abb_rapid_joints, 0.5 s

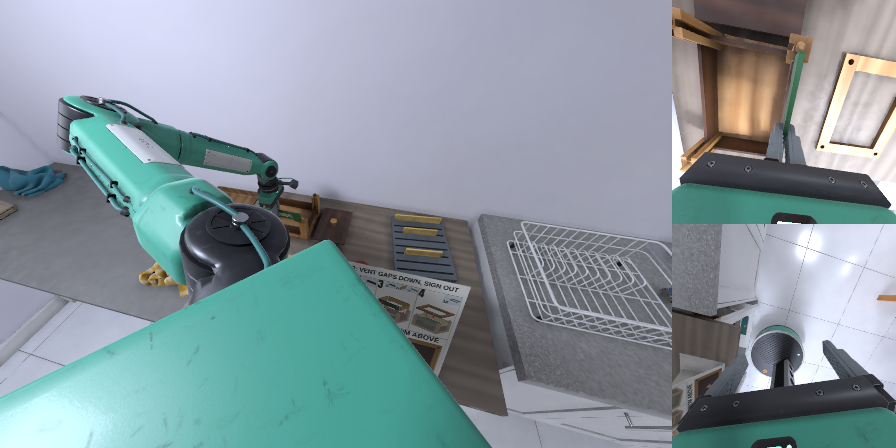R joints 76 73 -78 129 86 -91 76, 429 -330 293, 0 0 -100, -34 -94 0, 110. L joints 71 112 -109 100 91 -53 -60, 225 718 130, 0 0 -100, -72 -69 0, 5. Torso joints 824. Base. Head 58 48. Camera 94 68 753, 35 57 -75, 85 -53 0
T_ROB_R: MoveAbsJ [76.0,72.9,-78.3,129.2,85.7,-91.1,75.6], vmax, fine, tool0;
T_ROB_R: g_MoveTo 110.0;
T_ROB_L: MoveAbsJ [71.0,112.3,-108.8,100.2,91.3,-52.8,-60.2], vmax, fine, tool0;
T_ROB_L: g_MoveTo 4.8;
Set_torso [824.0];
Set_base [0.0,0.0,0.0];
Set_head [58.0,48.1];

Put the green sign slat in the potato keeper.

T_ROB_L: MoveAbsJ [70.8,111.4,-109.9,99.6,91.3,-51.4,-60.0], vmax, fine, tool0;
T_ROB_L: g_MoveTo 0.0;
Set_base [0.0,-0.1,0.0];
Set_head [57.9,48.1];
